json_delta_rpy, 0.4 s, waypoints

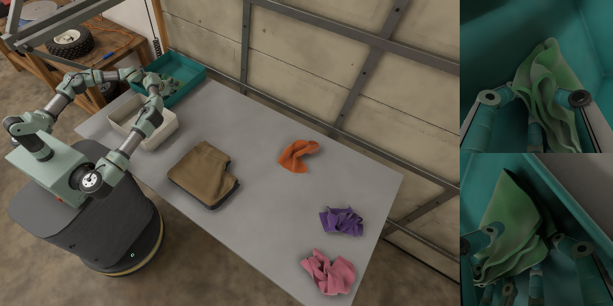R 761 -5 849, 58 11 -81, -80 -11 -59, 41, tips 0 -54 146, 14 8 147, -14 8 147. L 794 101 850, 68 -12 -72, 71 -13 69, 16, tips 0 14 149, 13 -11 147, -13 -11 147. Base. Camera -98 -925 1959, 48 28 -83, 50 -87 0

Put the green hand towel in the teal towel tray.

{"right": {"position": {"x": -13.4, "y": -0.2, "z": 2.6}, "rotation": {"roll": 0.4, "pitch": 5.0, "yaw": 0.0}, "thumb": {"thumb_x": 0.0, "thumb_y": -0.3, "thumb_z": -0.3}, "index": {"index_x": 0.4, "index_y": 0.6, "index_z": 0.2}, "middle": {"middle_x": -0.5, "middle_y": 0.5, "middle_z": -0.3}}, "left": {"position": {"x": -0.1, "y": 0.0, "z": 0.1}, "rotation": {"roll": 0.0, "pitch": -0.3, "yaw": 0.1}, "grip": 0.00, "thumb": {"thumb_x": 0.0, "thumb_y": -4.9, "thumb_z": -1.5}, "index": {"index_x": 0.0, "index_y": 3.2, "index_z": -0.5}, "middle": {"middle_x": 0.3, "middle_y": 2.9, "middle_z": -0.5}}, "base": {"forward": -0.5, "left": -0.3, "turn_left": 0.0}}
